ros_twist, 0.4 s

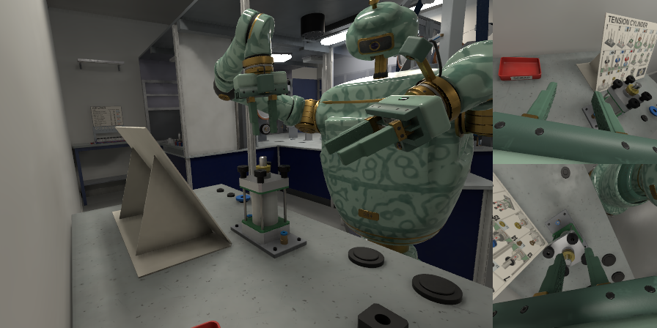R 465 -108 1095, -4 5 -100, -90 43 6, 32. L 538 121 1070, 64 -63 -44, -67 -74 9, 56. Base. Camera 893 317 1125, -64 -74 -18, -75 66 -5

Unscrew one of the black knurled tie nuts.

right_twist: {linear: {x: 0.000, y: 0.015, z: -0.005}, angular: {x: -0.10, y: -0.06, z: -0.39}}
right_gripper: {position: 0.032}
left_twist: {linear: {x: -0.001, y: -0.003, z: 0.003}, angular: {x: 0.08, y: -0.13, z: -0.18}}
left_gripper: {position: 0.056}
cmd_vel: {linear: {x: 0.000, y: 0.000}, angular: {z: 0.000}}
